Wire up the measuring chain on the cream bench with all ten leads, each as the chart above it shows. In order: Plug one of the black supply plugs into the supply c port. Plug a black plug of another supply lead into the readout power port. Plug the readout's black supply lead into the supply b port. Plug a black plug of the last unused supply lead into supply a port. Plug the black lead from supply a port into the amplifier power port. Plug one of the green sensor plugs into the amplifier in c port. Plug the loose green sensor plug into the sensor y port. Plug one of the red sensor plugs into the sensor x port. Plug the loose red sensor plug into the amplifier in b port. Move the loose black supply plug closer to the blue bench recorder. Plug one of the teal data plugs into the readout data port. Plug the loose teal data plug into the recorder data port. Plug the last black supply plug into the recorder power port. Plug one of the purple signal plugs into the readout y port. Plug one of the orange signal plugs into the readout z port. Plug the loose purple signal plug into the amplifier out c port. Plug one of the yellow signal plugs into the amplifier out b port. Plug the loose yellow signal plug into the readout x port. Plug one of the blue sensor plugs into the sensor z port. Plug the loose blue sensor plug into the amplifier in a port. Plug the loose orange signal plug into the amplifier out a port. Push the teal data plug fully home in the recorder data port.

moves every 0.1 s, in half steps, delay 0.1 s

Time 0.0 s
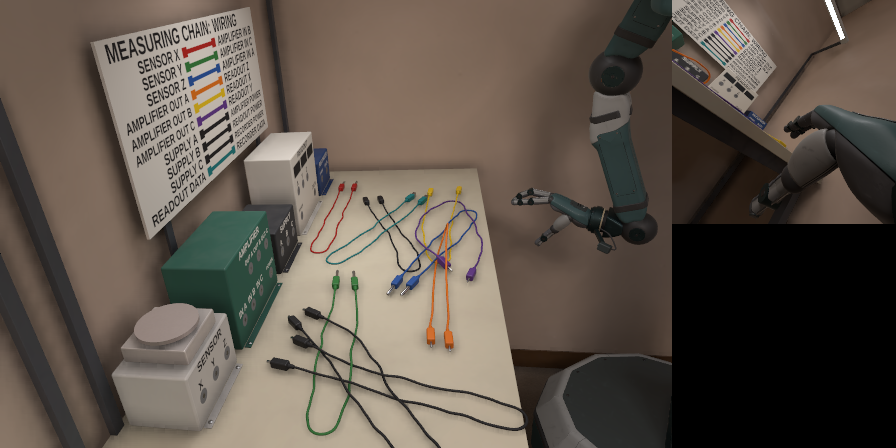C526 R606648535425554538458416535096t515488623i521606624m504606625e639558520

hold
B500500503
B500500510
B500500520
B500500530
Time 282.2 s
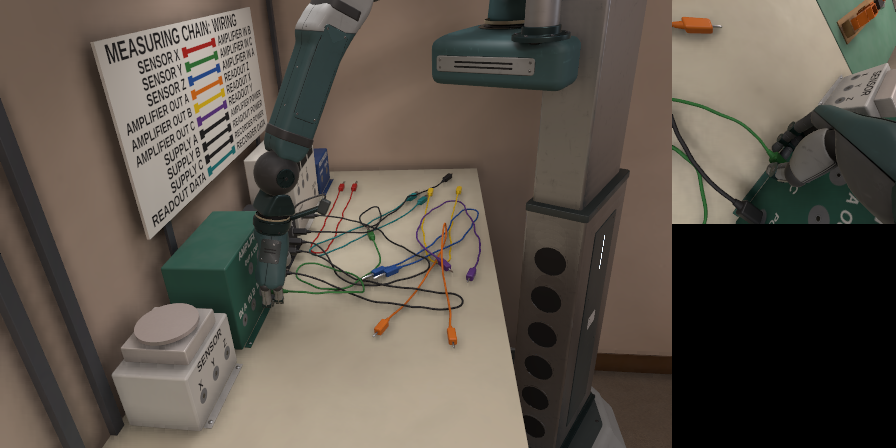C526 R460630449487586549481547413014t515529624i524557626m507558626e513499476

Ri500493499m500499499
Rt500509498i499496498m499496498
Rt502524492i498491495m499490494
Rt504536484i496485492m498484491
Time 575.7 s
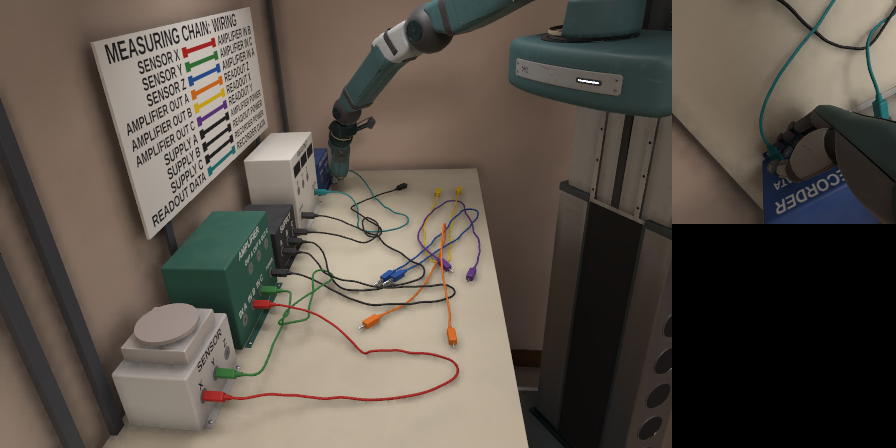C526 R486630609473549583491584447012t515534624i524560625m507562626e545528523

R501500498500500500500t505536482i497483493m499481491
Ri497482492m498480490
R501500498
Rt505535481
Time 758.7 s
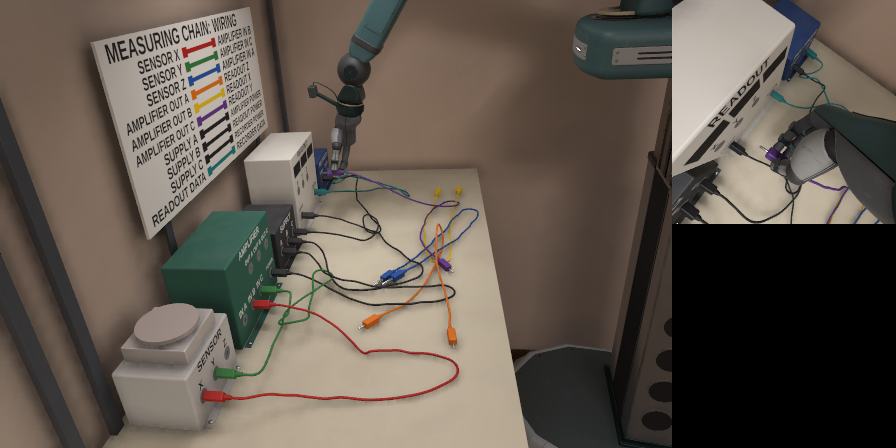C526 R486607541470578446512560579008t513537623i522560625m504559624e558482531

R468534510
R477526505
R489514504t503528487i499484494m501487494
Rt503525489i499486494m501488494
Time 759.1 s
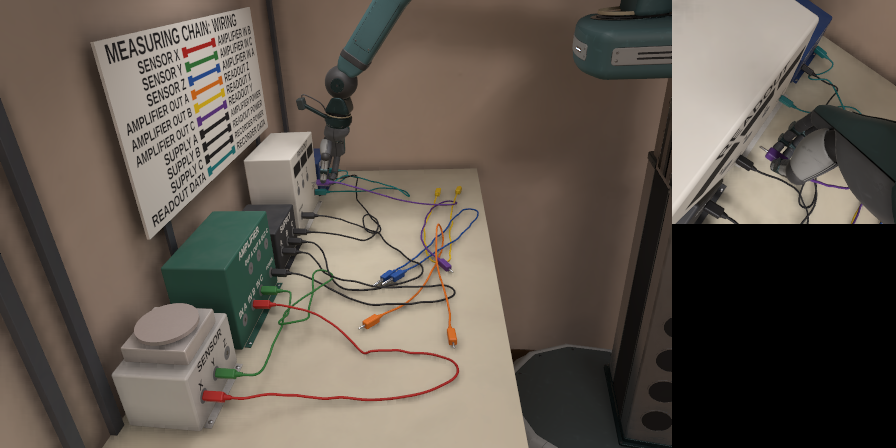C526 R481612543469578446513560579008t513537623i522559625m504559624e556490532

Rt502521492i499489496m501490496
R500500500m500490495
hold
R494500502500502500500
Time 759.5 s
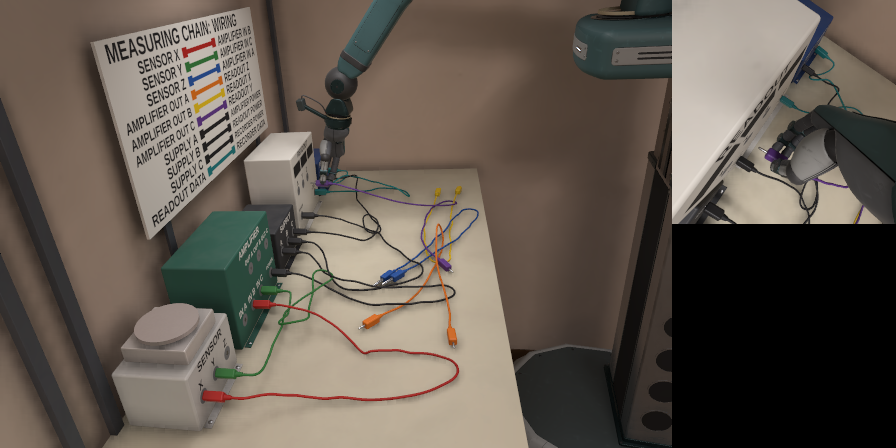C526 R481613543469578446513560579008t513536623i524559625m506560624e556491532

R487500504
R484500503499502498500
R484500503
R486500502500502500500
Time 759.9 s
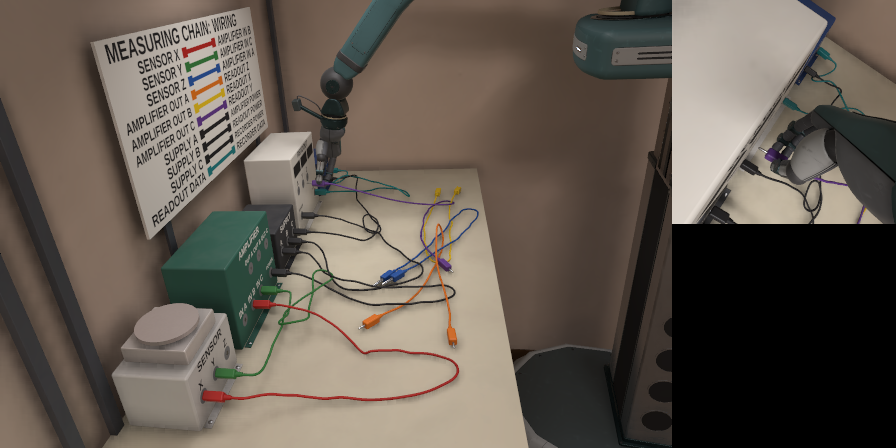C526 R478613544469578446515560579008t513536623i524559625m506560624e556494532

R488500502500504500500
R488498502
R490500501t504522491
R488498502500500500500t504523490i498488495m500489495
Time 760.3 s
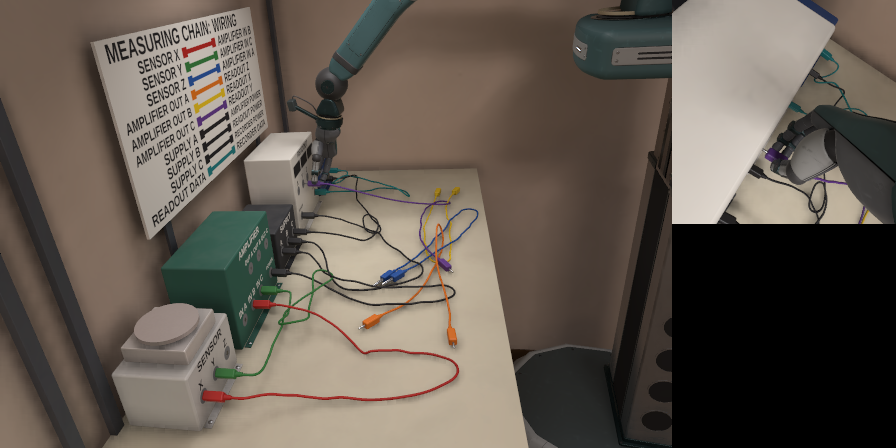C526 R476613544468578446516560578008t513536623i524559625m506560624e555496532

R485496500t505527488i497486495m499487494
R484496501t506530486i497485494m499485493
R485498500t506531484i497484493m499484492
R484496501i497483493
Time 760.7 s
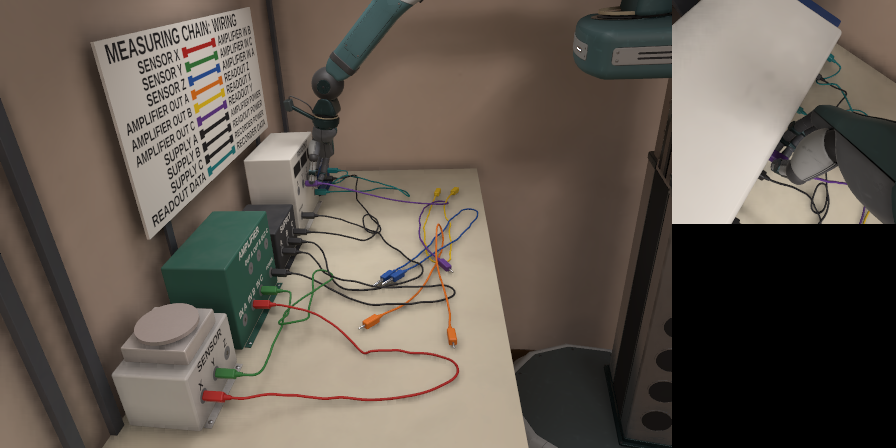C526 R474612545468578446517560578008t512537623i523559625m506560624e555499532

R479496500
R477496501
R475496500
hold
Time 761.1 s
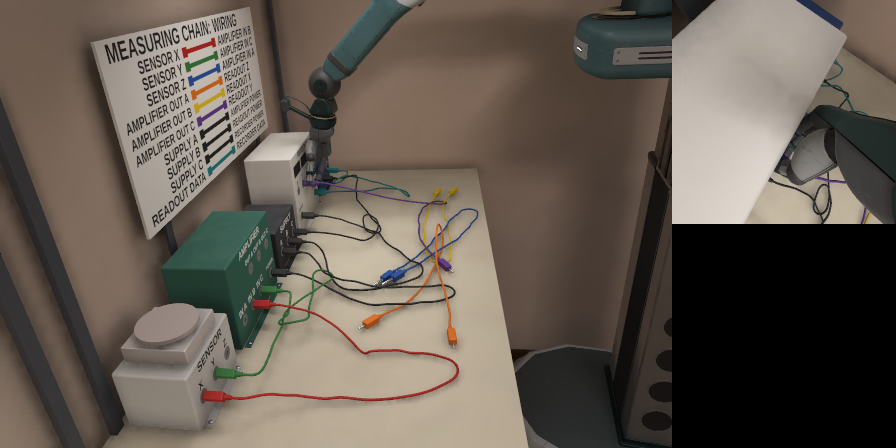C526 R472612545469578446517560578007t511537623i522559625m506560624e555501532

R485496499t508532484i499484493m499485493
R493498498
R503498497
R503498497
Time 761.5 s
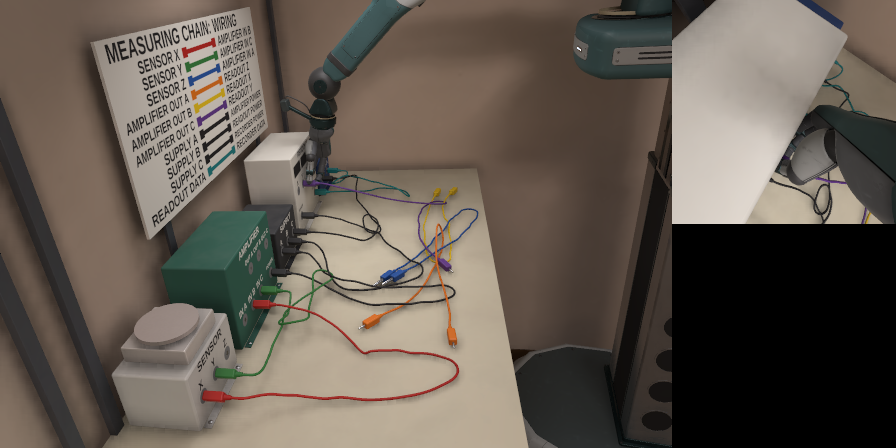C526 R473612545468578446517560578008t512537623i524559625m505560624e555500532

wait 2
R500500500t503517494i498491497m500492497
R500500500500500500500t499500500i500499500m500499500
Rt500498500i500502500m500502500
Rt500496500i500504500m500504500
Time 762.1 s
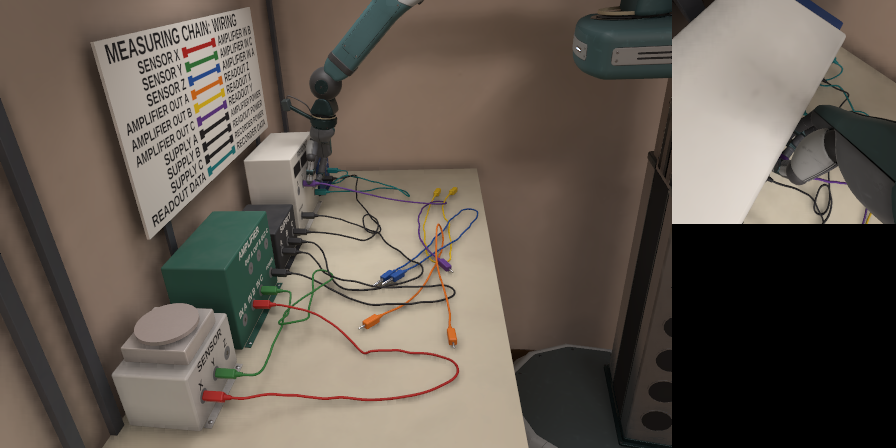C526 R473612545468578446516560578011t512535623i524561625m505562625e555499532

Ri500504500m500504500
R500500500t500497500i500503500
Rt502496500m501500500
Rt502496501m501500500
R503498501t502497501
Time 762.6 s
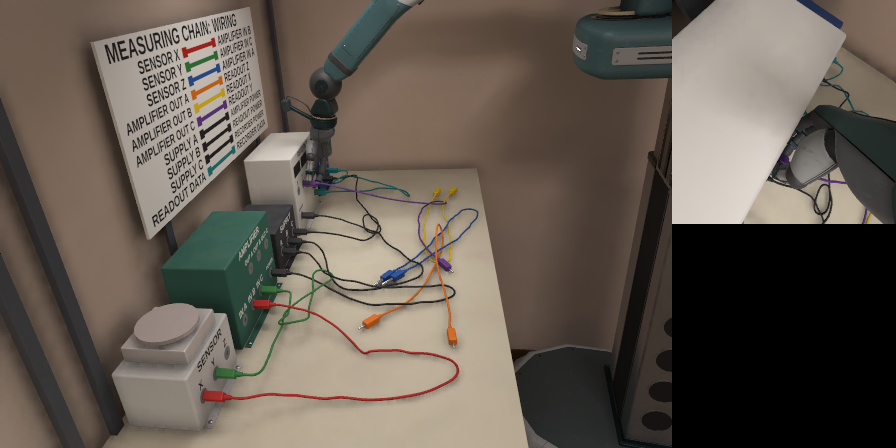C526 R473612545468578446516560578020t513530623i524565625m506565625e555499532

R510490505500502500500t502498501
R522478510t501497500i500503500m500503500
R540464508500502500500t501497500
R555456501500500500500
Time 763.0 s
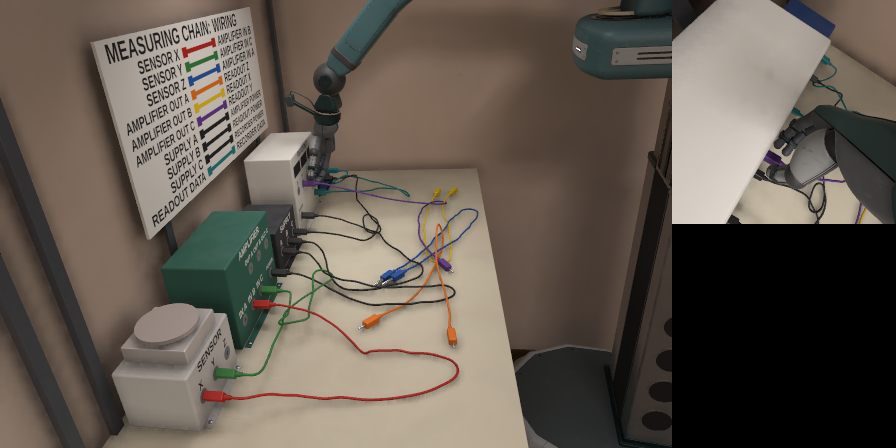C526 R478608546467578447517560578026t515526624i524567625m506567625e556490533

R563458480503492501500
R565468454504480505500
R558486425507466508500
R549502403509454510500
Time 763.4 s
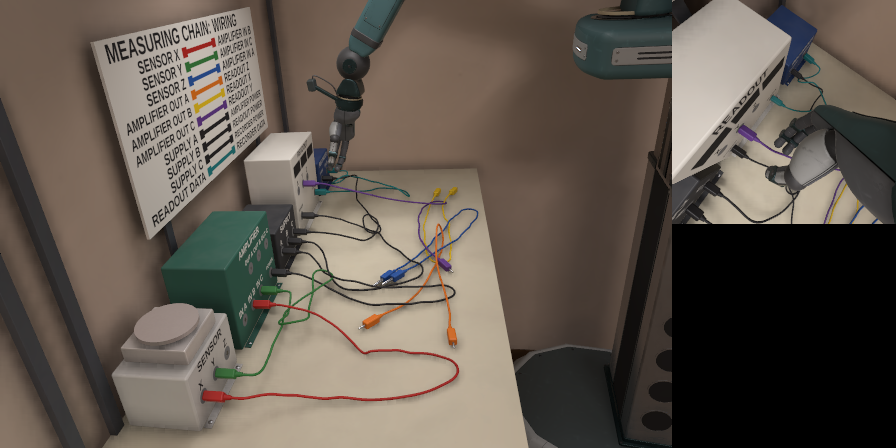C526 R491601537471578445503558581028t515525624i524568625m506568625e560473529

R542512390511448509500
R541514386511446509500
R539510387512444511500
R539508385512444513500
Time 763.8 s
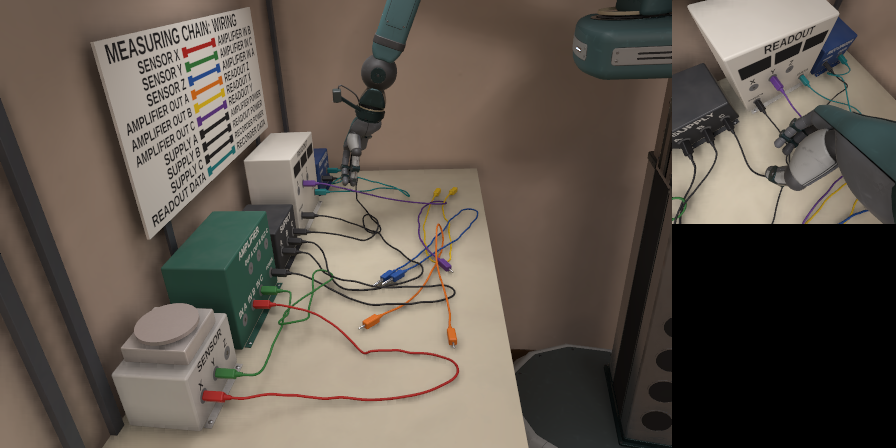C526 R501604513488582443465550579028t515525624i524568625m506568625e560469517

R537504385511446513500
R537500387511446513500
R537498387511446513500
R537500387511446513500
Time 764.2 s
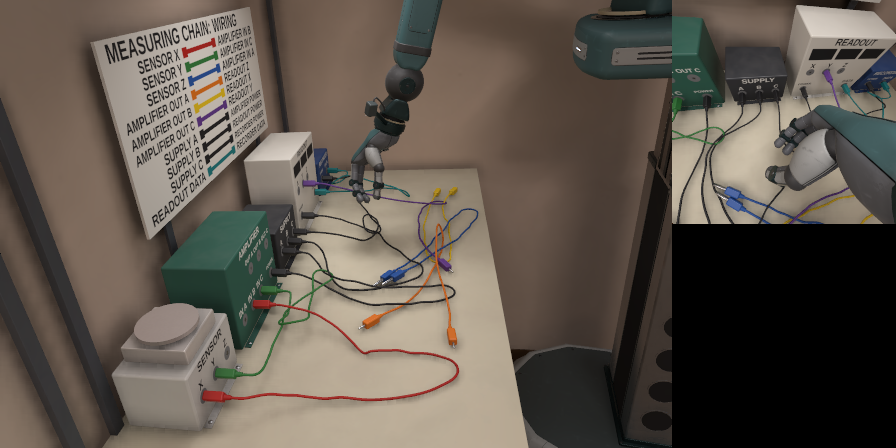C526 R510604489502586449430538561028t515525624i524568625m506568625e561467503

R537502387511446515500
R537502387511446515500
R540512389511446515500
R540522389511446515500
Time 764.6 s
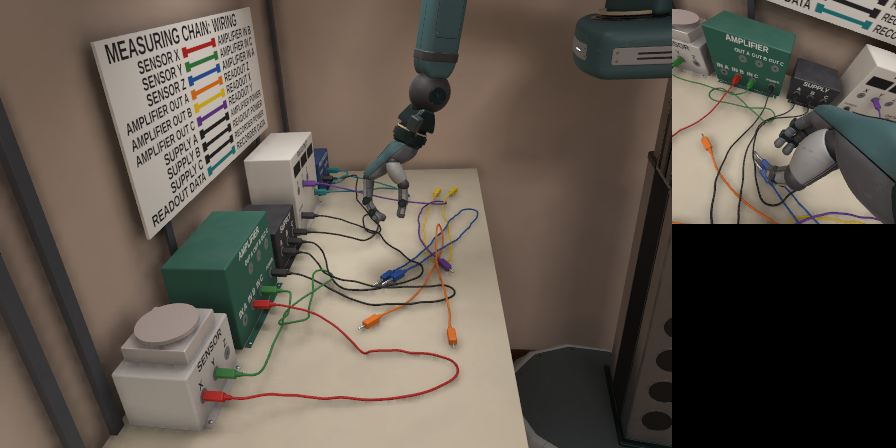C526 R518606466511591460407524529028t515525624i524568625m506568625e564467489

R540536389510446518500
R540544389510448518500
R541550390510448518500
R540554395508450518500
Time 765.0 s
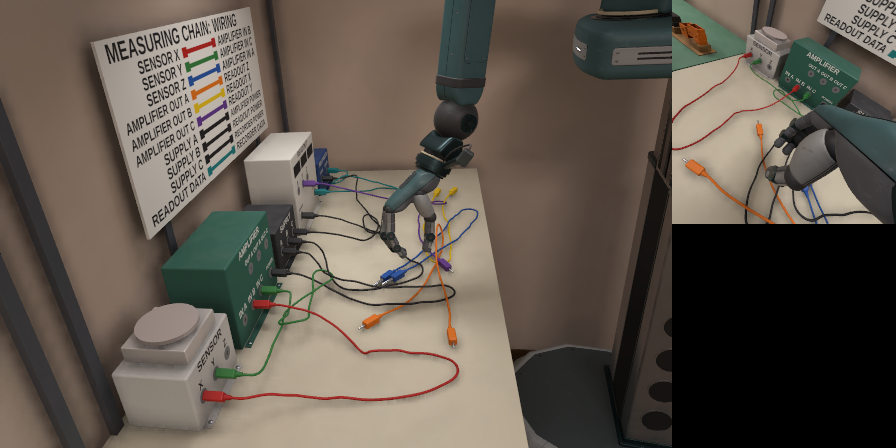C526 R527615443512596474401510491028t515525624i524568625m506568625e566477473

R536556409505458517500
R529556428504468513500
R519550454502480508500
R509540476499490504500
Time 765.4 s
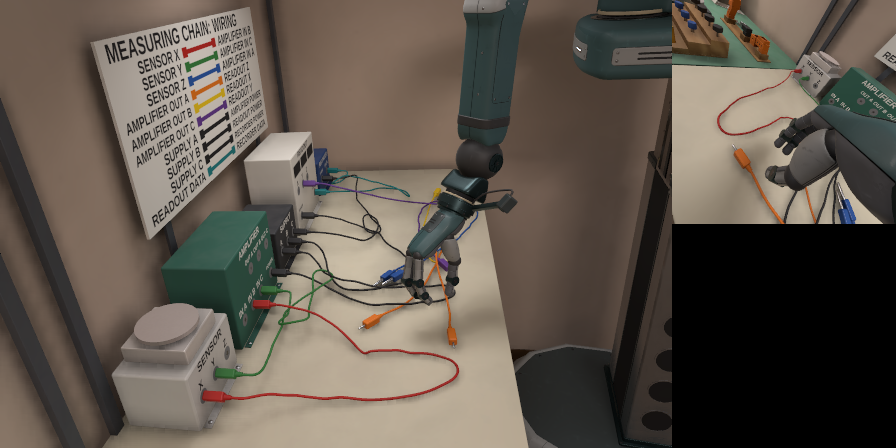C526 R533627428508598481406501467028t515525624i524568625m506568625e569489462

R505522490499496503500
R503508497
hold
hold
R505506488500498500500t500499500i500502500m500502500
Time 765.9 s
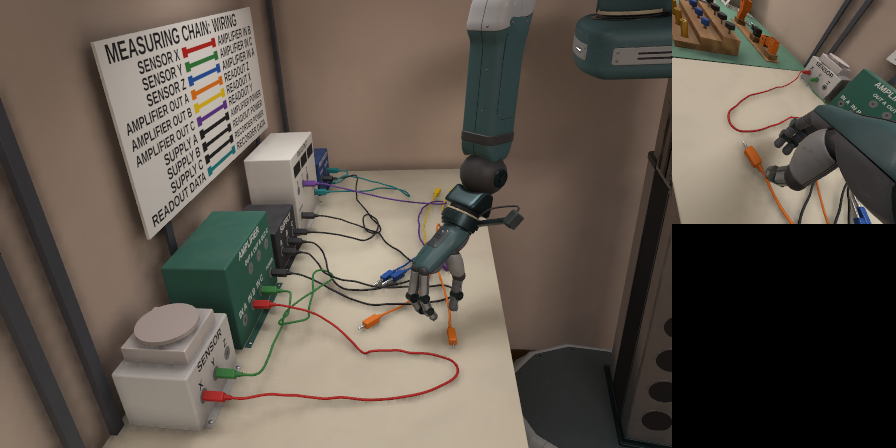C526 R533630427507598481406500465028t515525624i524568625m506568625e569493461

R509514474500494500500
R512522471500494500500i500501500
R509526474500496500500
R506528486
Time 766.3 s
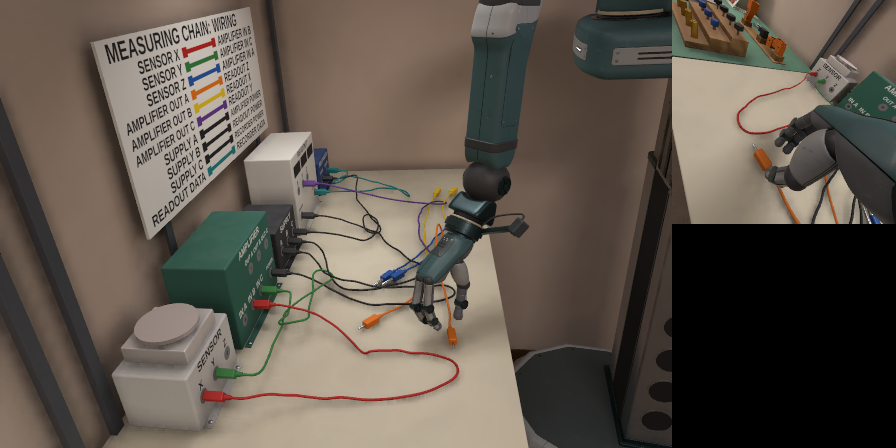C526 R535633422508598481408500462030t515525624i524570625m506570625e571497458

R503524495
R502514499500500500500
R500504500
Rm501501501
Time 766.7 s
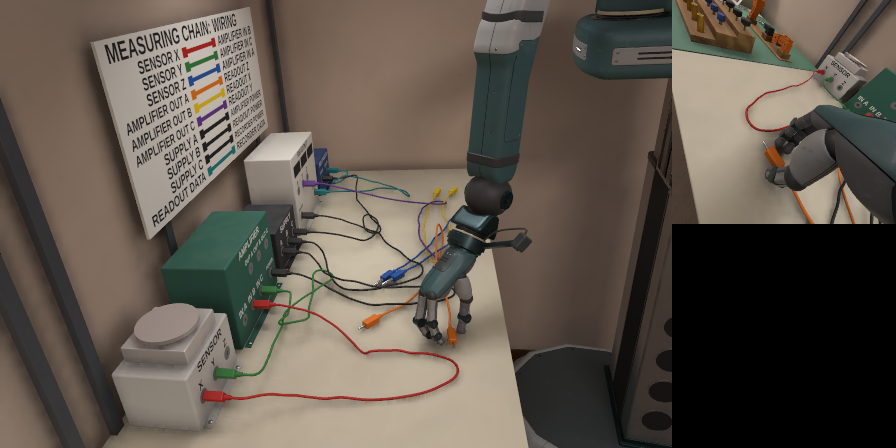C526 R535637421508598481408500461030t515524624i524570625m506569624e571501457

Rt500506500i500494500m501496501
R503502501500500500500t500512500i500488500m500490501
Ri500489500m500489501
Rt501504499i500498499m500498499
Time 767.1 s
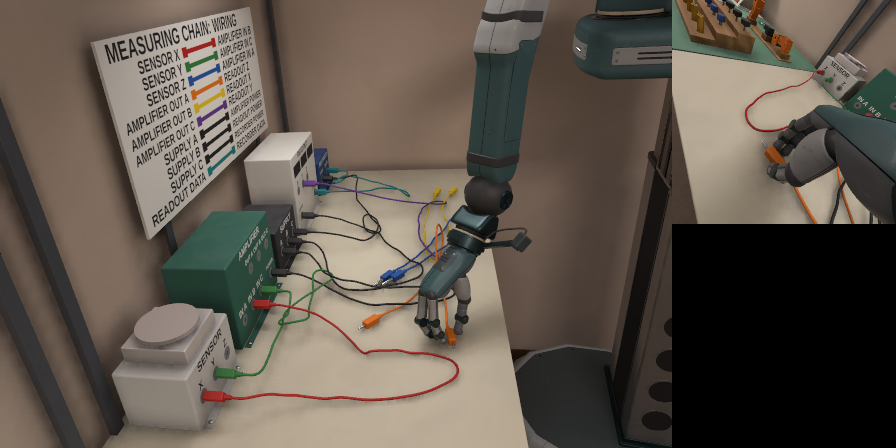C526 R535637421508598481408500461012t515533624i524561626m507561625e571501458

Rt502515494i498493497m499495497
Rt504528487i497487494m499490494
Rt504529486i497484494m499487494
Rt503520492i498487495m500491496
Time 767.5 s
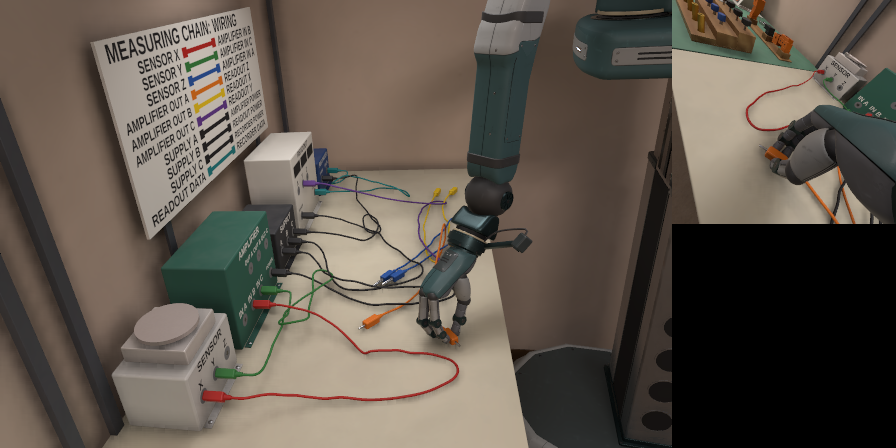C526 R535637421508598481408500461008t515537622i523561625m506560624e571501457

Rt502518492
Ri499488495
hold
R500498500
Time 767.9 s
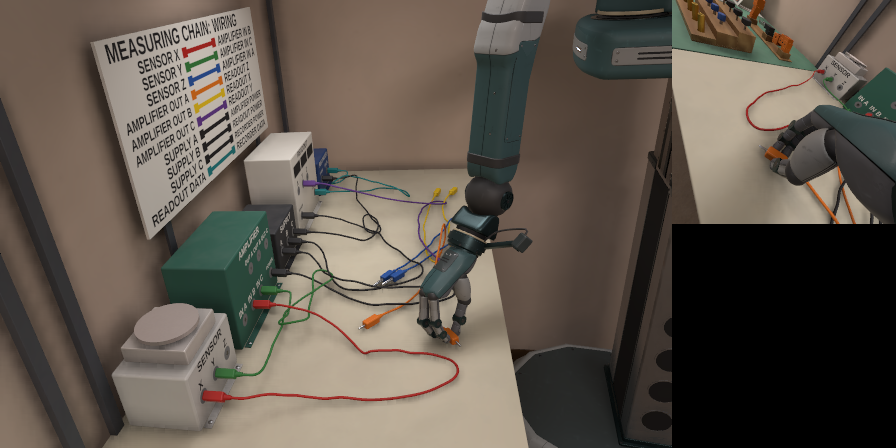C526 R535637421508598481408500461008t515537623i524560624m507560624e571501457

R498480501
R497456505500502500500
R493432519499508496500
R488416535498516492500
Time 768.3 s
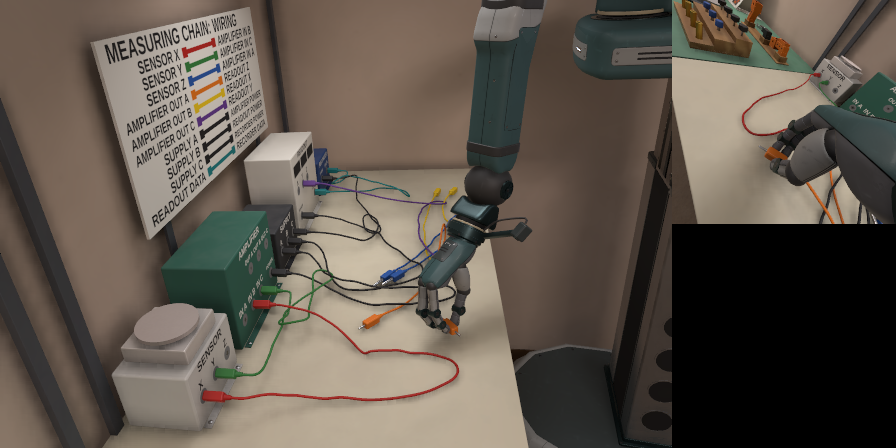C526 R535629423509598480407501463008t515537623i524560624m507560624e571492459

R482404554497524490500t504523490i497488495m499490495
R476398569496530489500t504526488i497486495m499488495
R472396578496534487500t505529486i497484494m498486494
R472396584495536485500
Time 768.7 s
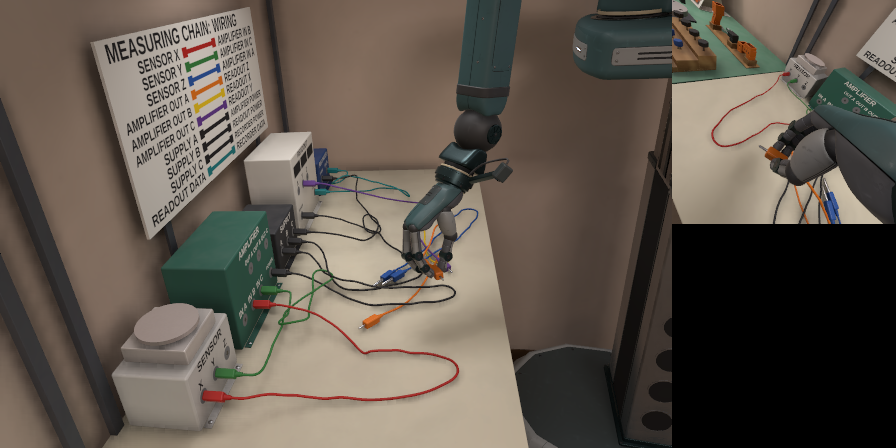C526 R530607436512596474402508484008t515537622i523560625m506560624e571470470

R472396584495536485500t505531485i497481493m499484493
R470396585494538487500m500485493
R470406591494540487500
R470420596493542485500
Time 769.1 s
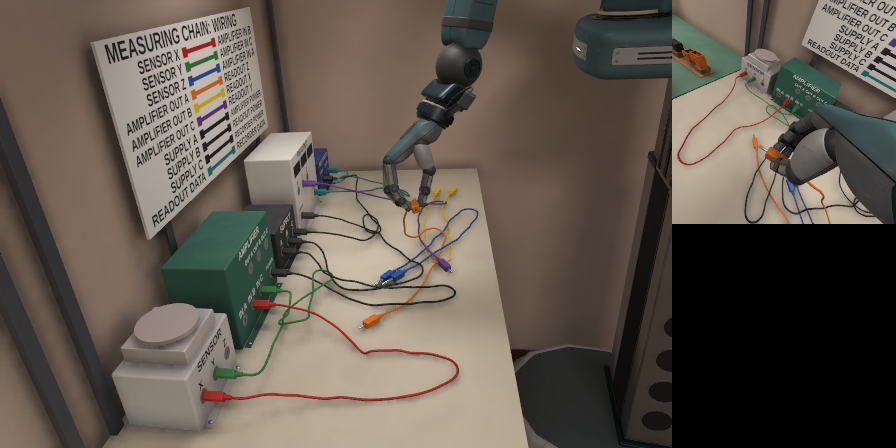C526 R524585454512593466402517512008t515537623i522560625m506559624e576450485

R466442605493546483500
R463464613491550484500
R461484622491554484500
R459496629491556484500
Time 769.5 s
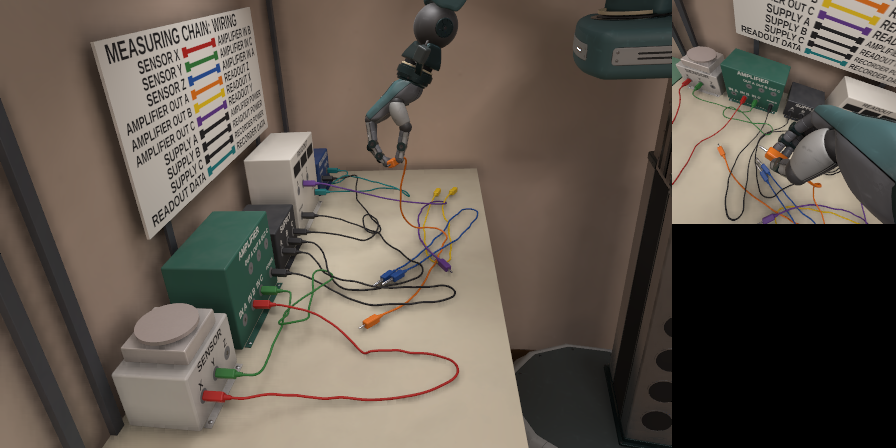C526 R517576477508589455416530545008t515537623i522560625m506559624e579443499

R460502630489558485500
R462504630489558485500
R462510630489556487500
R462518630490554488500t504531485i499481492
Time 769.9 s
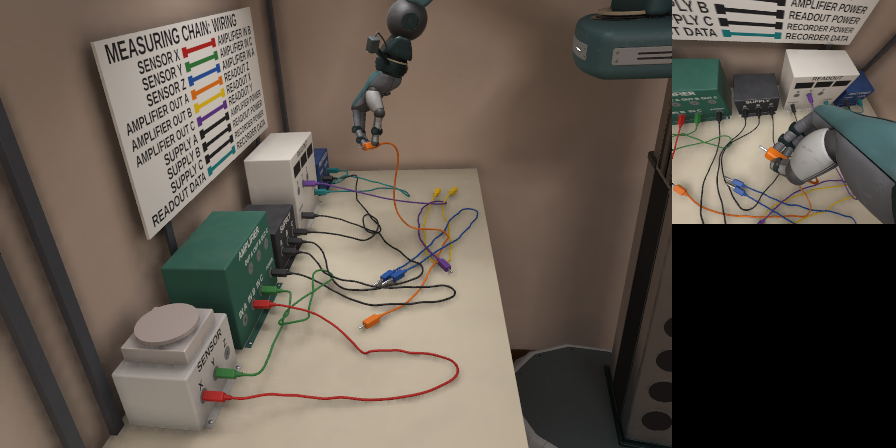C526 R508576503497584447445543572008t515537623i522560625m506559624e575446511

R464532625490552488500
R467548620490550488500
R467560613491548490500t504530485i496484492
R468566611491546492500t504529486i495486493
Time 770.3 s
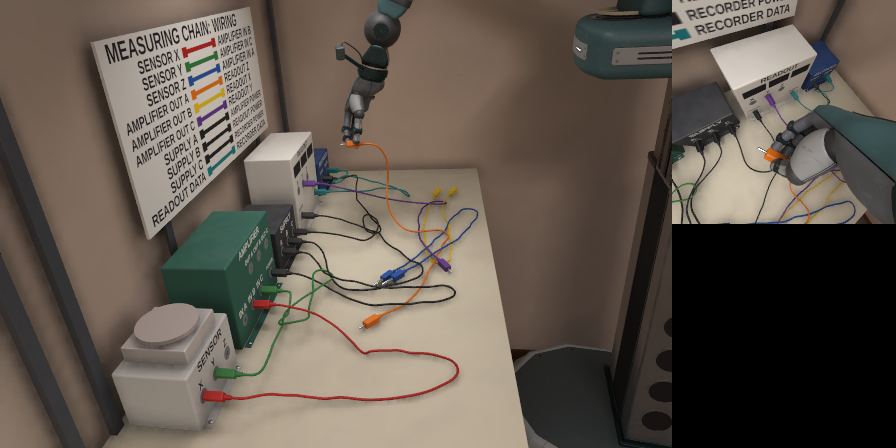C526 R500586527483581444479552582007t513536623i525558625m506560625e568456524

R470568608491544492500t505528487i496487494m499486493
R470568602491540492500
R468566584494534494500t506531485i497484493m499485492
R466562565495524497500
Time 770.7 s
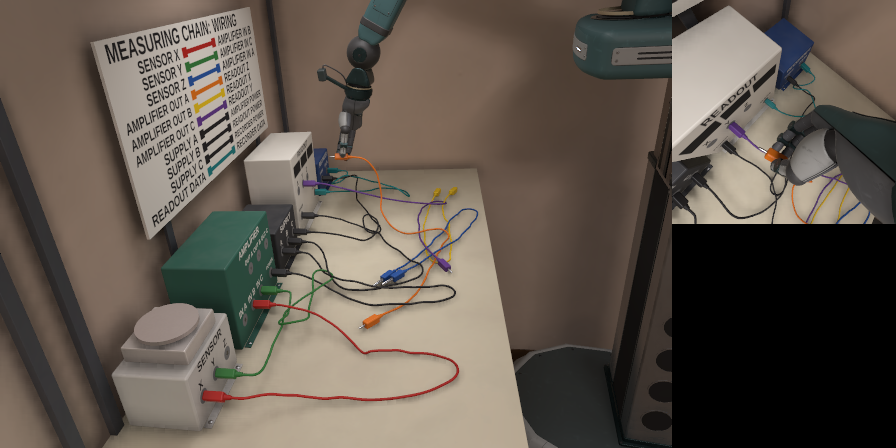C526 R492600548472579446507558581008t513537623i523559624m505560624e562474535

R463554543497514499500
R464546524
R471538514i498482493
R479528507
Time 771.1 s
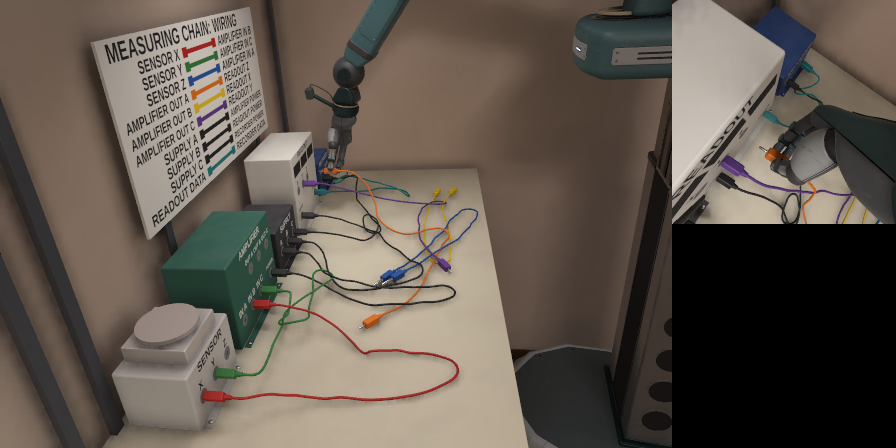C526 R485610554469579447513559580008t513537623i522559625m505559624e558489538

R489514504t505529487i499483493m501486493
Rt504522491i500487495m501490495
Rt504521492
Ri498489496
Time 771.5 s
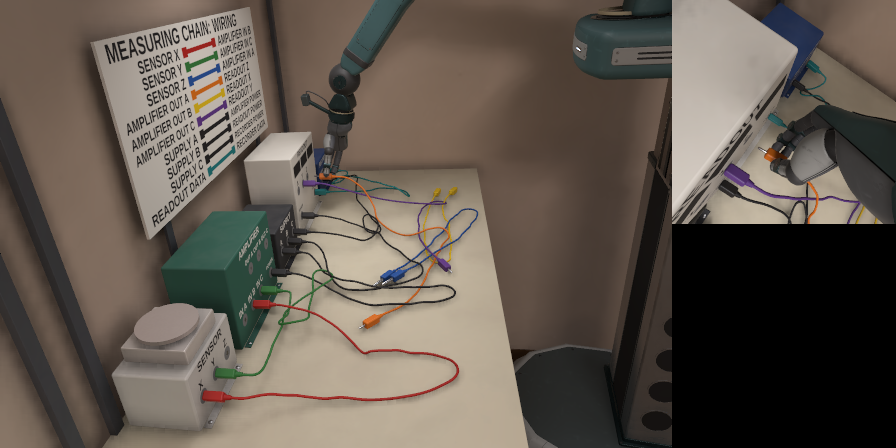C526 R483612554469579447512559580008t514536623i524558625m507560624e558491538

Rt503521492
R494500502500502500500
R489502504500504500500
R485502505497506499500
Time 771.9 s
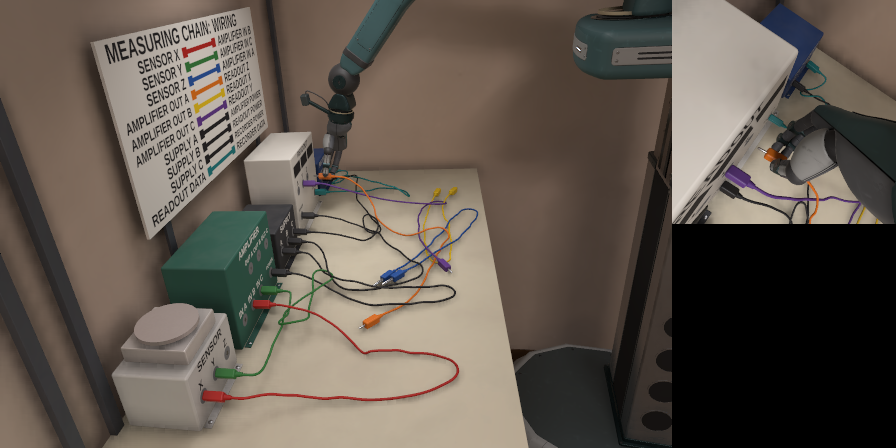C526 R482612555468579447513559580008t514536623i524558625m507560624e558493538

R487502504497506499500t504522491
R486500502499504498500
R488498502499502498500
R490498501
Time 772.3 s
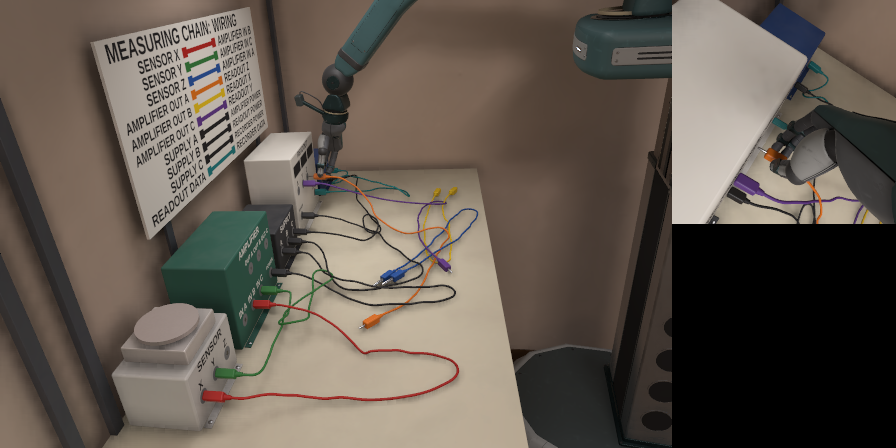C526 R479612556468579447517559579008t514536623i524558625m507560624e557496538

R490500501
R488498502
R485498500t504524490i497487495m499489495
R484496501t505528488i497486494m499487494
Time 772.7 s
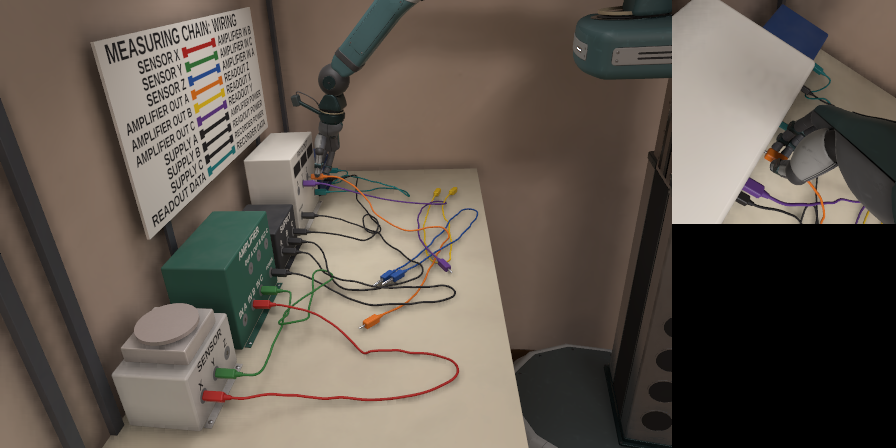C526 R477612556468579447517560578008t514536623i524559625m506560624e557499538

R485498500t506531485i497484493m499486493
R484496501t507532484i497483492m499485492
R482496502
R477494501
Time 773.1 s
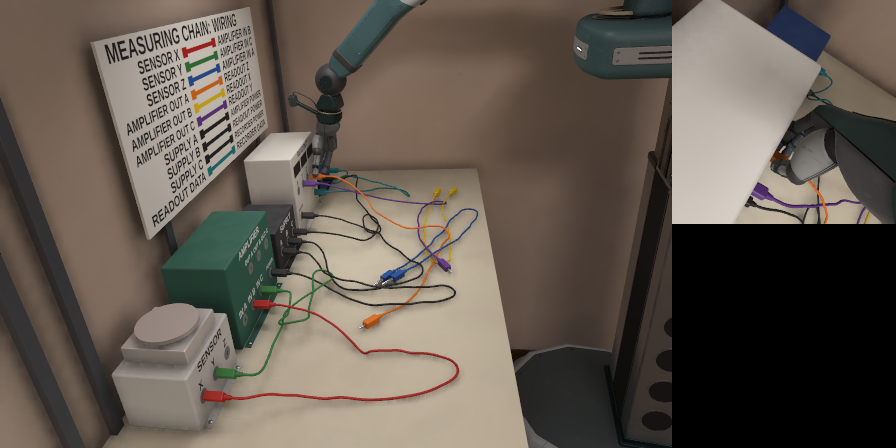C526 R476612556468579447518560578007t512536623i524558625m506560624e557501538

R475494502
hold
Rt507533483i496484493m499485493
R494496500
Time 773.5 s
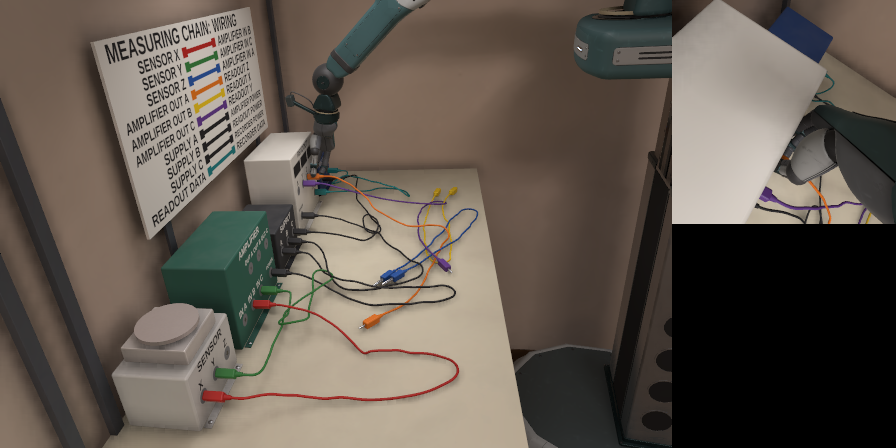C526 R475612556468579447518560578007t512537623i524558625m505560624e557502538

R503498497
R503498497
hold
R502498499
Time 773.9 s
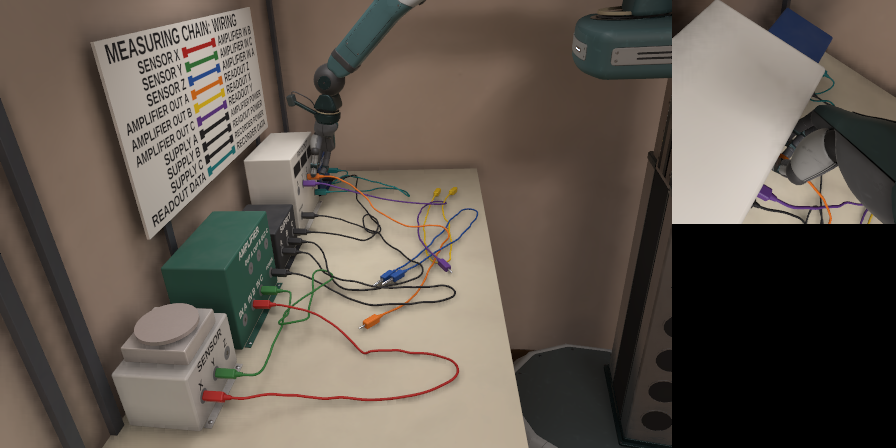C526 R475612556467579447517560578008t513537623i523559625m504560624e557500538

hold
Rt504525489i498487495m501488494
R500500500t501509497i499495498m500496498
Rt500499500i500501500m499501500
Rt500497500i500503500m499503500
Rt500496500i500504500m499504500
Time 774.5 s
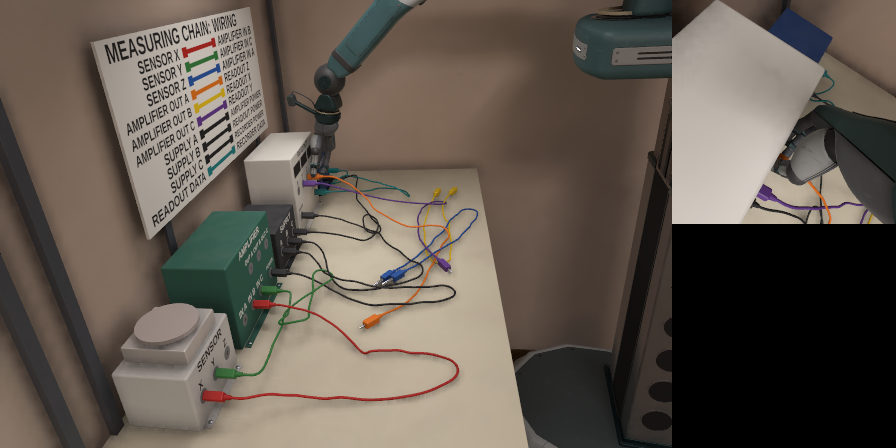C526 R475612556467579447517560578011t512535623i523561625m504562624e557500538

hold
R501498502t501496500m500501500
Rt502496500m502500500
R500500500t502497501i500501500m502501501
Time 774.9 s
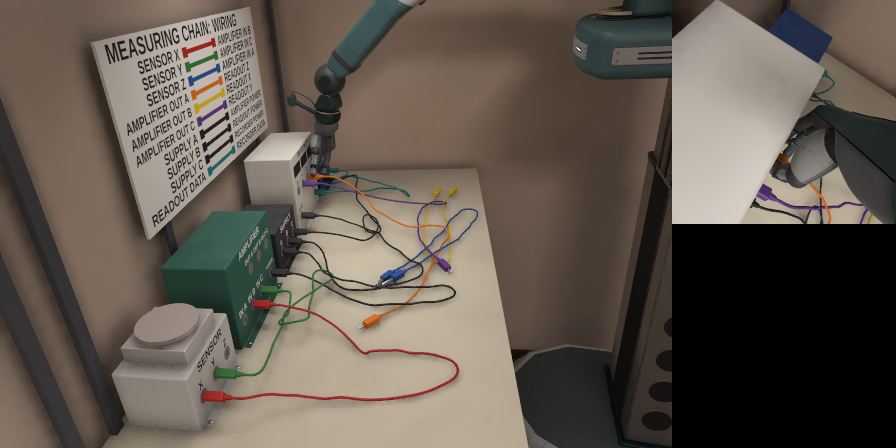C526 R475612556467579447517560579019t513531623i523564625m504565624e557500538

R502498499
R510490505500502500500t501499501
R522478510t501497500i500503500m501503500
R539464511500502500500
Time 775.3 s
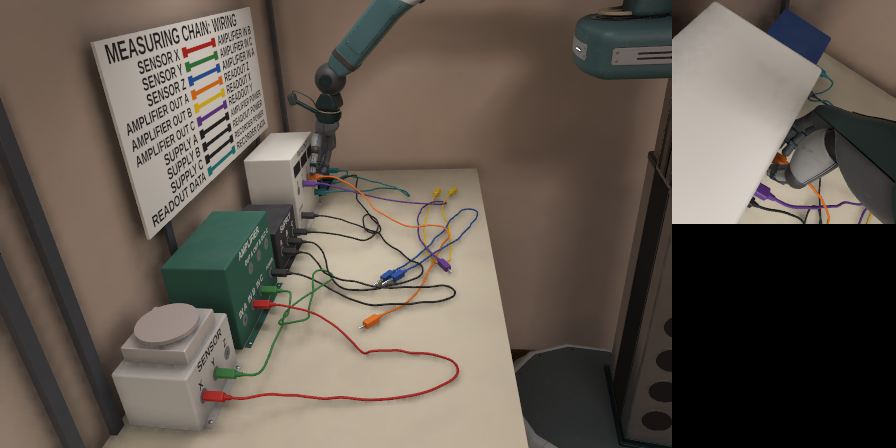C526 R476611557467579448518560578022t515528624i523565625m506566625e557496538

R551452509501502502500
R559448502503494503500
R560448496506482504500
R548454491511468507500
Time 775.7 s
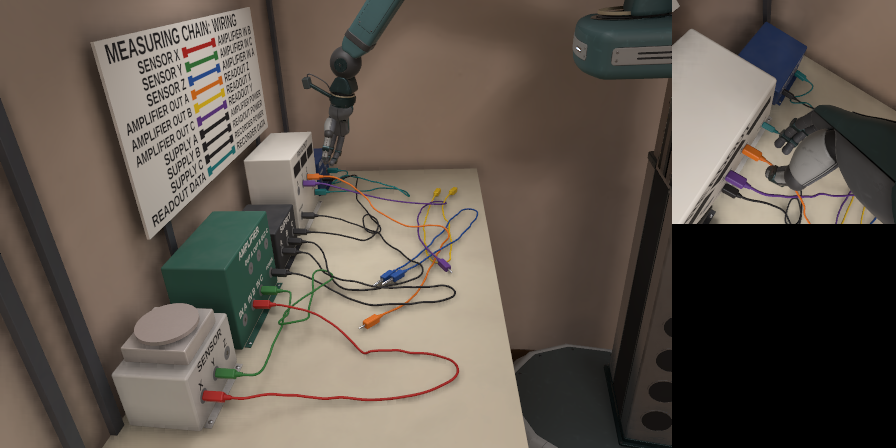C526 R488600558466579448514558580028t515526624i523568625m507568625e562476539

R536462487516458510500
R529466485518452511500
R526466483520450510500
R522466483522448510500
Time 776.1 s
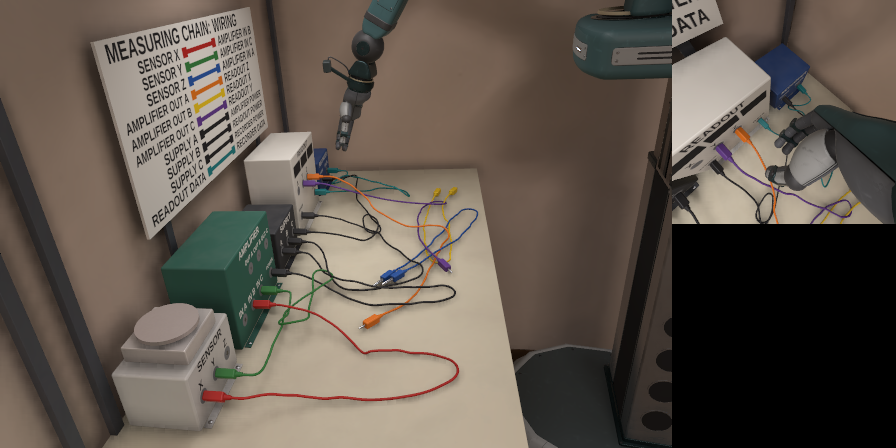C526 R496592555477583449483548586028t515526624i523568625m507568625e567464538

R519468481525450511500
R515468482526450510500
R511468482526450509500
R507468483528452508500
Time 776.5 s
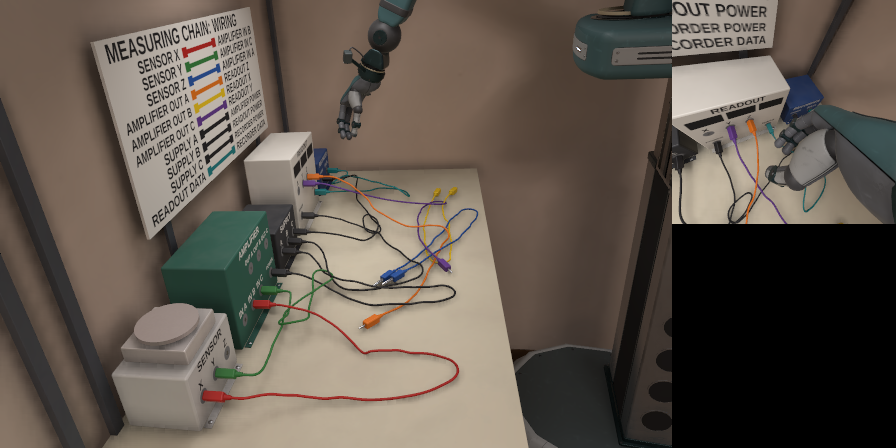C526 R501585552488591459447528580028t515526624i523568625m507568625e571456535

R505468482528454510500
R505470482530456507500
R507474483529458505500
R506478486525466505500
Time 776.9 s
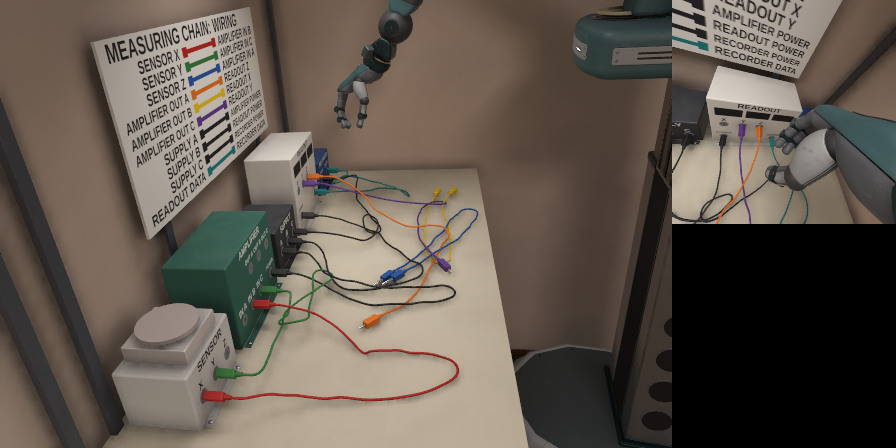C526 R502578550493597477421509560028t515526624i523568625m507568625e575450532

R503482489518476505500
R502490493509486503500
hold
R497500499500500500500
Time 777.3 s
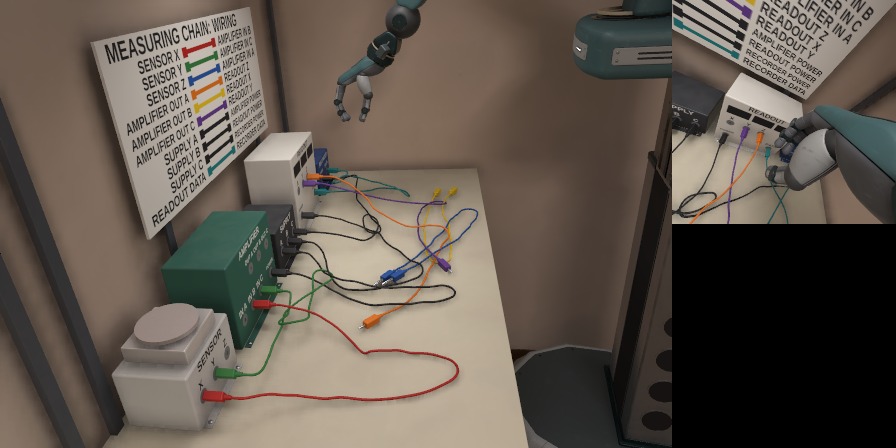C526 R503575548493599488412500547028t515526624i523568625m507568625e576448530

hold
R500500500 B501500500
B509500500
B524500501
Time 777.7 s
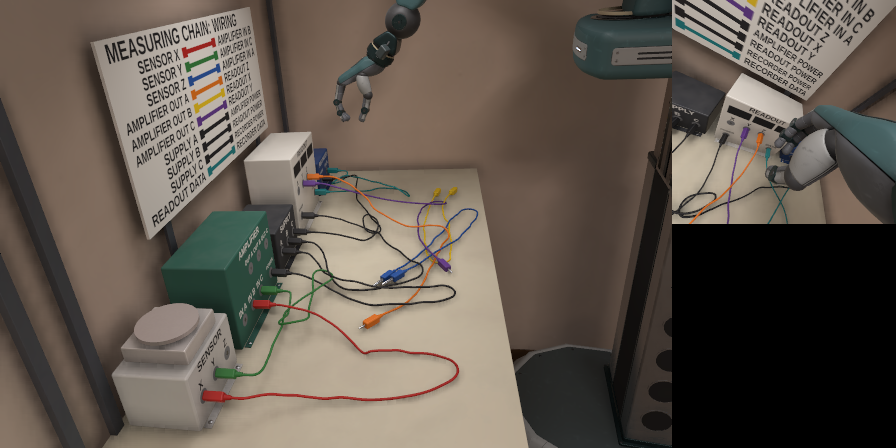C526 R503575548493599488412500547028t515526624i523568625m507568625e575448531

B539500501
B548500501
B550500502
B545500502
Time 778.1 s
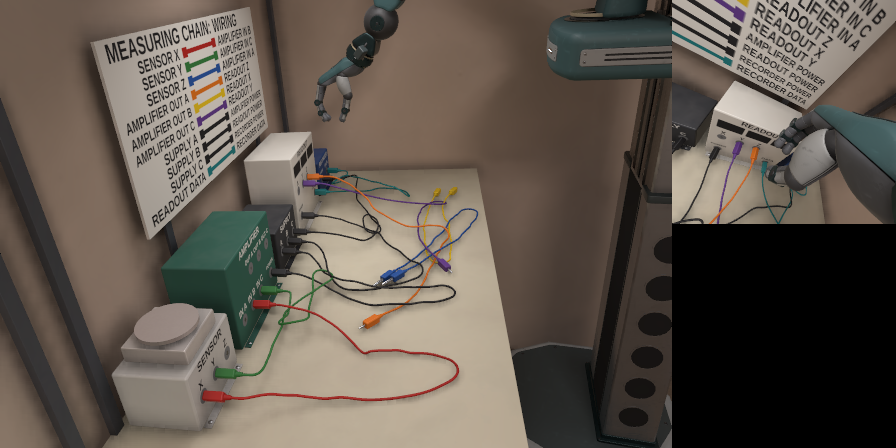C526 R485576553493599488412500547028t515526624i523568625m507568625e556448536

B534500502
B518500501
hold
hold
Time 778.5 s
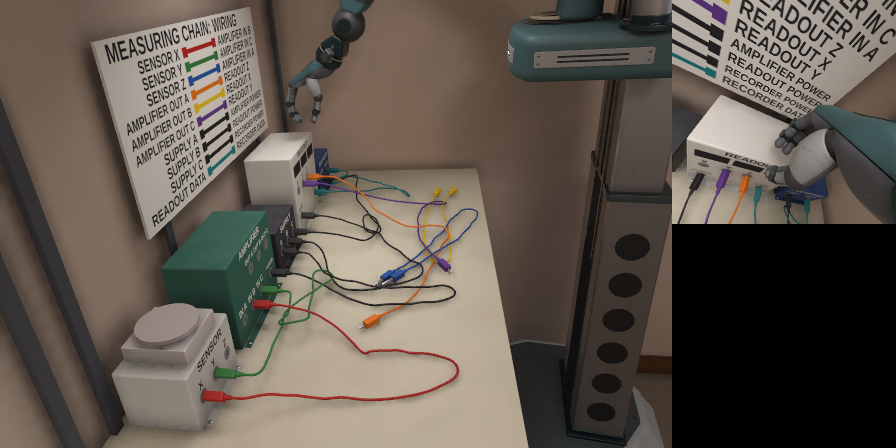C526 R473576556494599488412500547028t515526624i523568625m507568625e547448539

hold
hold
hold
hold
